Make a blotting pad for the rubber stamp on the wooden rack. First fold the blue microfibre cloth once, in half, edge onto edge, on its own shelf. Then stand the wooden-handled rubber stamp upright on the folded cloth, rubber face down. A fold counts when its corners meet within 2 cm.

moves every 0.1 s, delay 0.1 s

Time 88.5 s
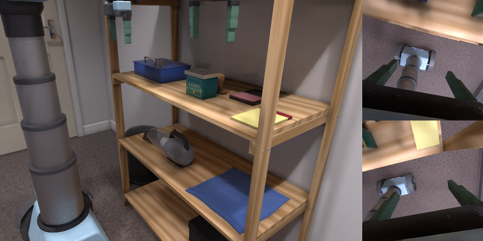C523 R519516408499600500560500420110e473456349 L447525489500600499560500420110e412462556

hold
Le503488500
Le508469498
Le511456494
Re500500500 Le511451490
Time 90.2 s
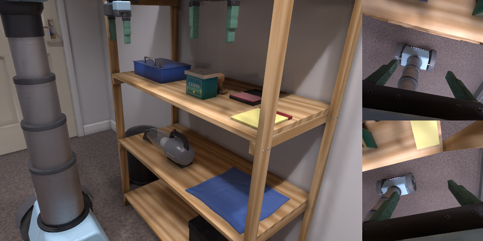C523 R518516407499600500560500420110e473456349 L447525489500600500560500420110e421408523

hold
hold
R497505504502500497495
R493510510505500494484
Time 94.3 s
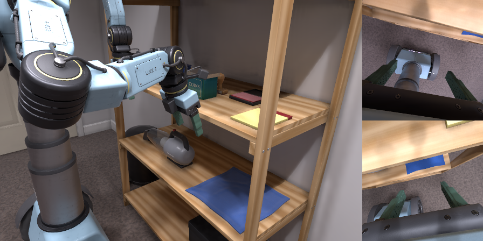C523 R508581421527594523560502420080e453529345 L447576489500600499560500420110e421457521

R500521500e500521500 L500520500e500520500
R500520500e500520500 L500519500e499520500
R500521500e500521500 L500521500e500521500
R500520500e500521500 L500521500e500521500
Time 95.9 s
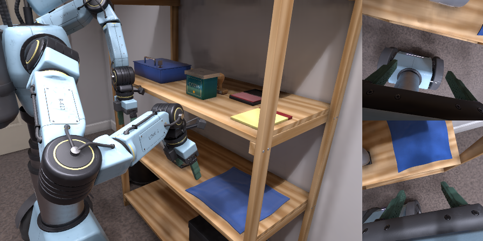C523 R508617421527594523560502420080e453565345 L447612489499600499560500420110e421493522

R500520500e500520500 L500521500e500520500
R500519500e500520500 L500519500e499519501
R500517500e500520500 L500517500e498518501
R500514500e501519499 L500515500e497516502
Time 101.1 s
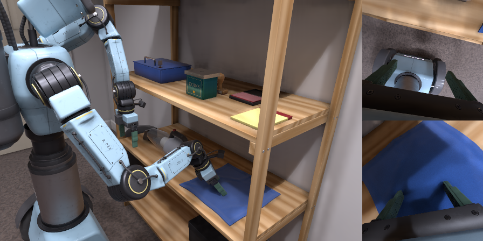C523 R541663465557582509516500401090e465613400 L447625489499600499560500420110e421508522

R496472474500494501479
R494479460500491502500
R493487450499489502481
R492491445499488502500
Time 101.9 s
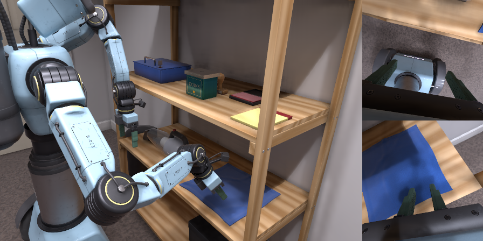C523 R537648431549584522541500409032e464593361 L447625489499600499560500420110e421508522

R496496477499494500500
R499498489
hold
R500501500500500501500
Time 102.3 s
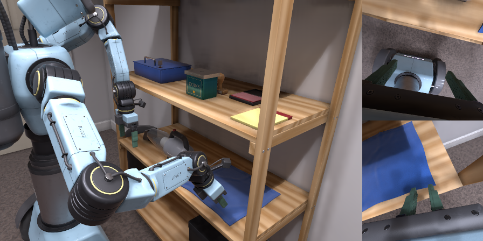C523 R535646420547585526549500413026e462582351 L447625489499600499560500420110e421508522

hold
hold
R505509500500498500500
R511518501500495500500
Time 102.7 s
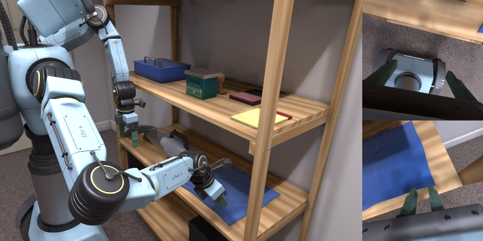C523 R535646420546585526549500413026e462582351 L447625489499600499560500420110e421508522

R516526502500493500500
R517528502500493500500
R512525502500495500500
R506520501500497499500
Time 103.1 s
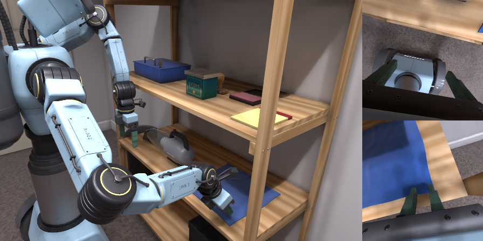C523 R541656421543585530557500418026e465586356 L447625489500600499560500420110e421508522

R502516500
R501513500500499500500
R500507500
R499502500500500500490
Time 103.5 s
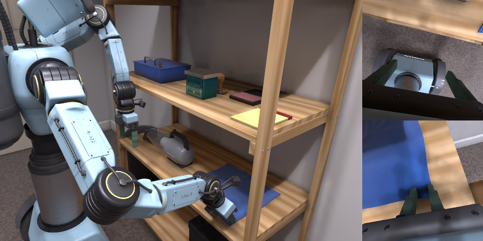C523 R543664422543585532559500419026e465590360 L447625489500600499560500420110e421508522

R499502501
R498502502500501500491
R497502502
R497502502500500501495
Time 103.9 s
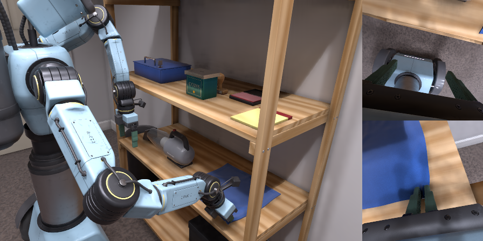C523 R543664422543584532559500419010e465591360 L447625489500600499560500420110e421508522

R497502503499500501495
R497502503
R497502503
R497501503
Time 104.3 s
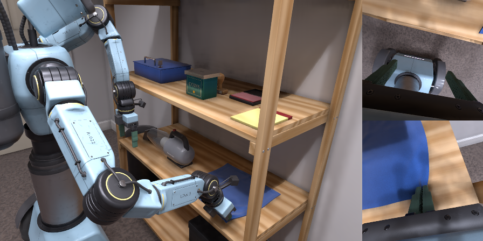C523 R542664423543585531559499419003e465591360 L447625489500600499560500420110e421508522

R496494504
R496486504501501500500
R497479503501502499500
R496477504500502499500
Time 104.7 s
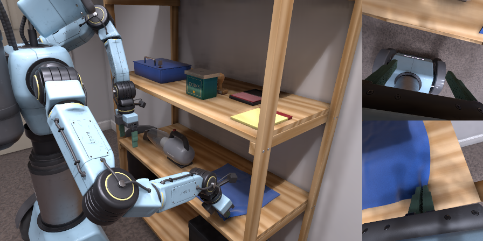C523 R540661425543585531558500419003e465591359 L447625489499600499560500420110e421508522

R494478507500503500500
R493479509501503500500
R491481512501502499500
R490483515500502499500
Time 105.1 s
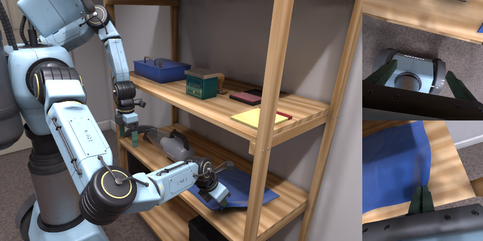C523 R538652427545584530555500417003e464588357 L447625489499600499560500420110e421508522

R488486517500502500500
R487487518500502500500
R486489518500502500500
R486490519501502499500
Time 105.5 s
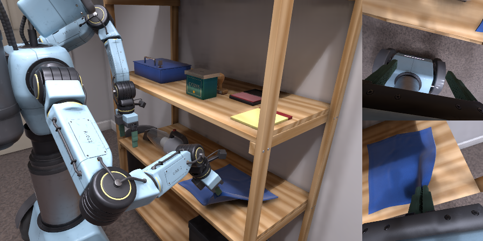C523 R533645434547584529553500415003e464590358 L447625489499600499560500420110e421508522

R486492520501502499500
R485494520500502500500
R485496520500503500500
R485498520
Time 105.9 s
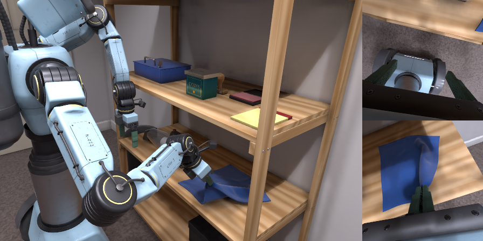C523 R527641442548583528550500413003e463594362 L447625489499600499560500420110e421508522

R485500519500502499500
R484503519500502499500
R485505518501502500500
R486507517501502500500
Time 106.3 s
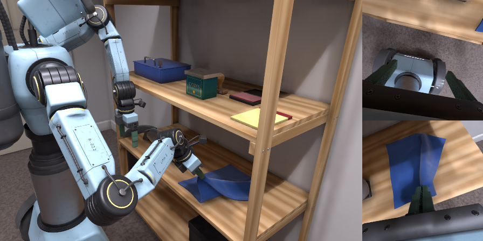C523 R520641451550582526547500412003e462601368 L447625489499600499560500420110e421508522

R486509516
R487510515500501499500
R489512513
R489515511500501500500
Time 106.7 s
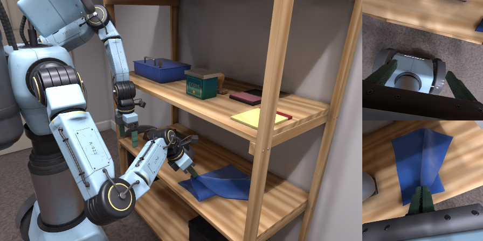C523 R514645458551582526545500411003e459607374 L447625489499600499560500420110e421508522

R491517509
R493518507
R494517505e496504504
R495515504
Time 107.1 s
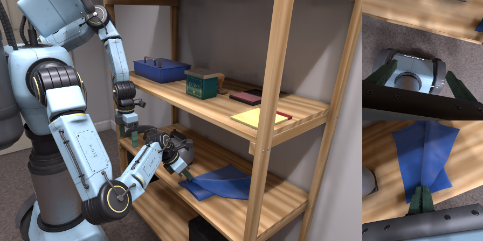C523 R510652462551582525544500410003e455611378 L447625489499600499560500420110e421508522

R497509502
hold
hold
hold
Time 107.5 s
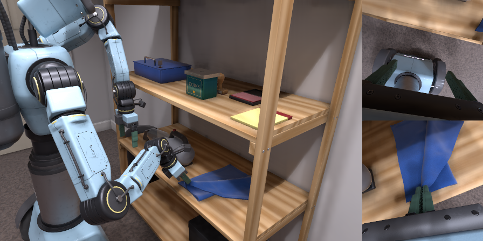C523 R508656463551582525544500410003e454612379 L447625489499600499560500420110e421508522

hold
R498496501500503500500
R497495501500505500500
R497502502
R498511501
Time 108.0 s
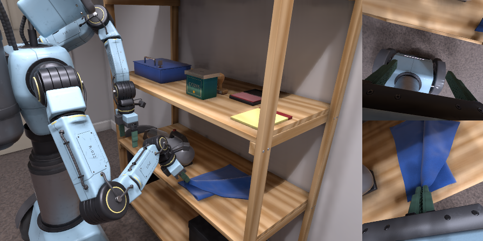C523 R507655463552582523541500409003e454613380 L447625489500600499560500420110e421508522

R499515501
R499514501500498500516
R500509500
R500503500500498500536
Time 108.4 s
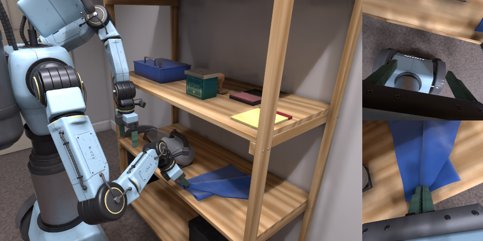C523 R507660464552582524541500409003e452614381 L447625489499600499560500420110e421508522

R499501501500497500500
R498501503500497500506
R494501509500496500500
R491500515500495500500
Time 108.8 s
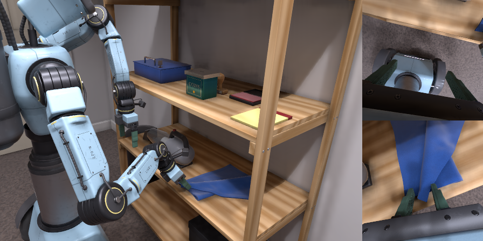C523 R506661465551582526545500411038e452613380 L447625489499600499560500420110e421508522

R489500517500494500500
R489499517500495500496
R490495515500496500500
R493489512500497500495
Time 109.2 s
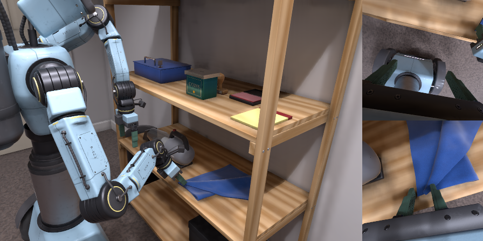C523 R502661471549582530552500414034e452615384 L447625489499600499560500420110e421508522

R505481500500502500500
R517475488500507500500
R530475478500510500500e515490493
R540479473500513500497
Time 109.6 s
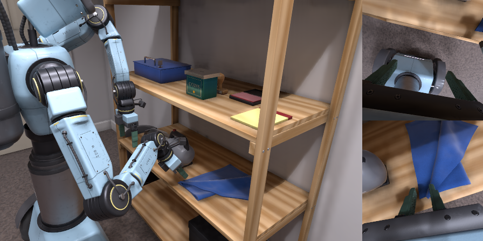C523 R505652470550582527548500412029e454615385 L447625489499600499560500420110e421508522

R548485474500515500500
R550490478500516500500
R554493482500518500500
R556497487500519500500
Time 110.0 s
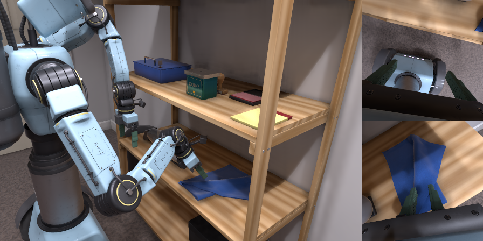C523 R526646460555582515527500404026e461611385 L447625489500600499560500420110e421508522

R555500491500518500500
R549501493500516500500
R538501495500513499500
R525500497500509499500
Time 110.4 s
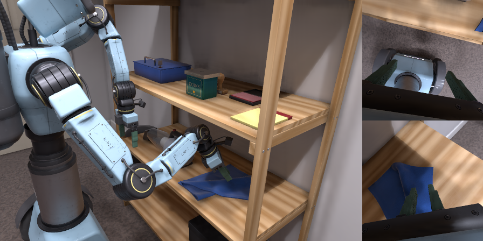C523 R549646456557582501501500400026e469609397 L447625489500600499560500420110e421508522

R512500499
hold
hold
hold
R506506498500502500500
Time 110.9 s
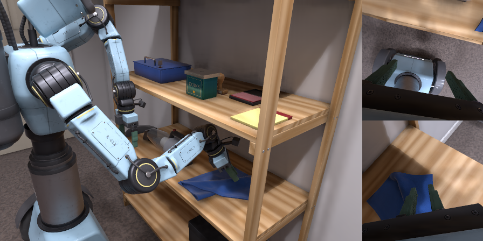C523 R554646456557582498496500400026e472608402 L447625489500600499560500420110e421508522

R512513496500505500500
R517519495500507500500
R519522494500508500500
R519522494500508500500
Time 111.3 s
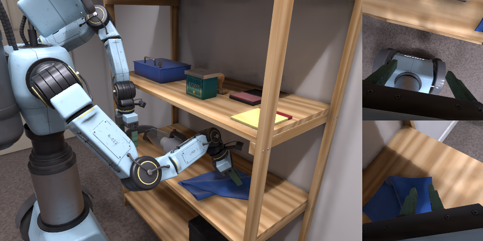C523 R558651455557582494490500401026e473607406 L447625489500600499560500420110e421508522

R516521495500506500500
R510518497500504500500
R504514498
R501511499
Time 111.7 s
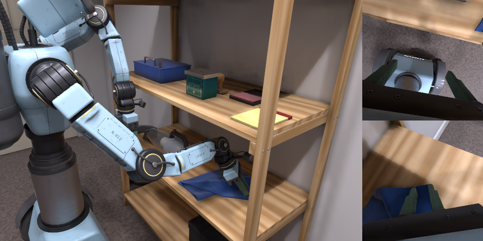C523 R565660453556582489480500402026e476606413 L447625489500600499560500420110e421508522

R500510500
R500506501
R500503501500500500490
R500502501
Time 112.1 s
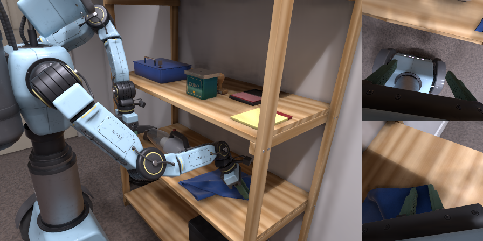C523 R565664453556582488480500402026e476606415 L447625489500600499560500420110e421508522

R500502503500500500490
R500502503500500500492
R500502504500500500492
R500502503500500501495
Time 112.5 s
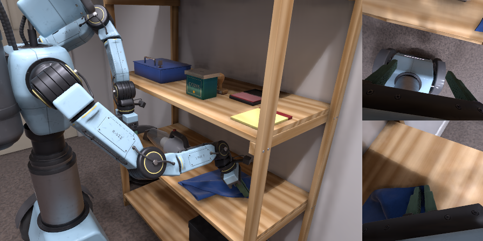C523 R566664454557582489480500402006e476605416 L447625489500600499560500420110e421508522

R500502503
R500502503
R500501504
R497495508500498500500
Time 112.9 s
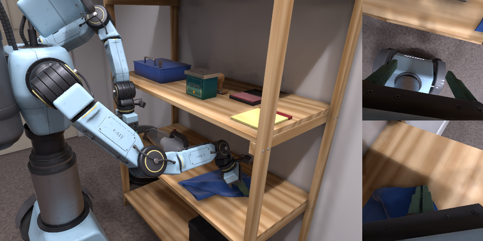C523 R566664455556582488480500402003e476605417 L447625489500600499560500420110e421508522

R493487513500496499500
R491480516500494498500e498502491
R490477518500493498500
R490477520499492499500
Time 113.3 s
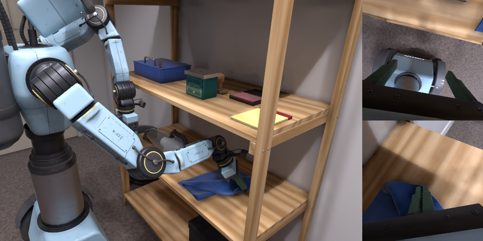C523 R563659460558581492485501401003e476606415 L447625489499600499560500420110e421508522

R489479523499491499500
R489482526500490498500
R489486528500489498500
R491489529500489499500
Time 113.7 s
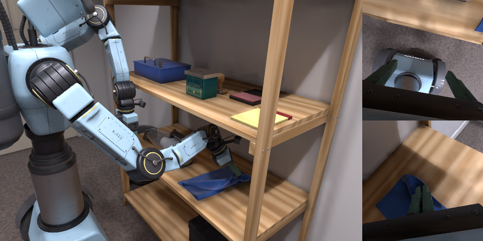C523 R558650469561580499498500400003e475606415 L447625489499600499560500420110e421508522

R493492530500488499500
R494497531500487498500
R495501533500486498500
R497506532501487498500
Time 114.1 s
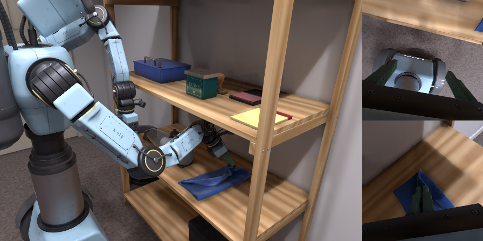C523 R555646482562578510516500401003e475606418 L447625489499600499560500420110e421508522

R500510529501488499500
R502513526501489499500
R505515521500491499500
R506518516500493500500
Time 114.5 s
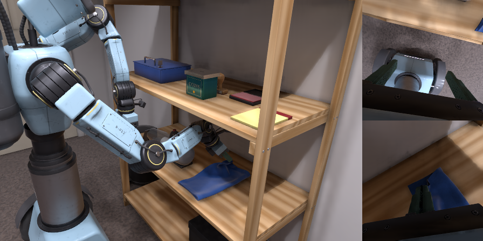C523 R554649494561577520531500405003e475604424 L447625489499600499560500420110e421508522

R505519511500495500500
R503517506
R502515502500499500516
R501509501
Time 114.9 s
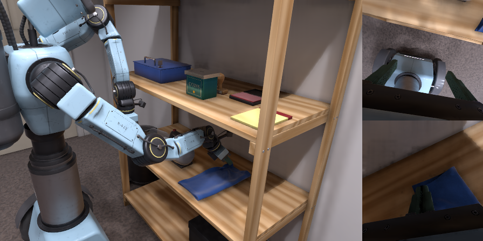C523 R557658500559577525540500408003e476602431 L447625489500600499560500420110e421508522

R500504500500499500528
hold
R500501501500498500505
R497501508500497500500
